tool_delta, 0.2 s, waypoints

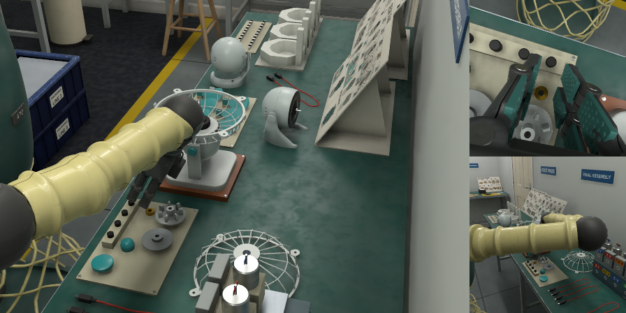R -206 787 991, -43 89 11, 26 0 97, 27. Base. Camera 844, 0 57 82, 100 1 0

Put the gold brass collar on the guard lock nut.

R499500502
